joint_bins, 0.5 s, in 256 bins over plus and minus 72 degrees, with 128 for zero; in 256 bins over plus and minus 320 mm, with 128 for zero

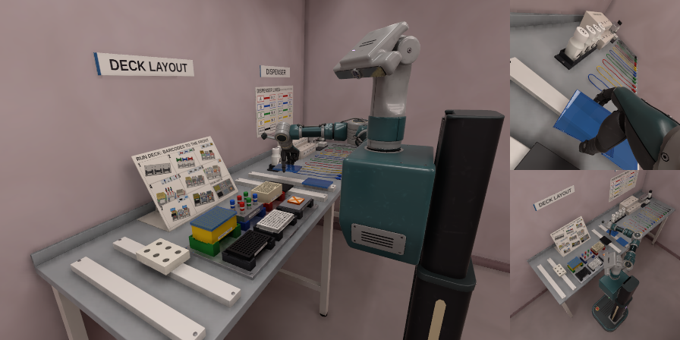R joints 102 69 -104 85 58 -94 99, 541 -515 92, 1 0 -100, 10 -99 0, 80, tips 15 -2 124, 24 93 125, 6 94 125, -10 42 56, -22 42 51. Torso joints 592. Base. Camera -23 642 489, 52 -80 -30, -84 -54 -4

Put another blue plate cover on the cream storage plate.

132 139 133 169 126 141 103 173 128 128 128 128 128 128 128 128 128 128 128 128 128 128 128 128 128 128 128
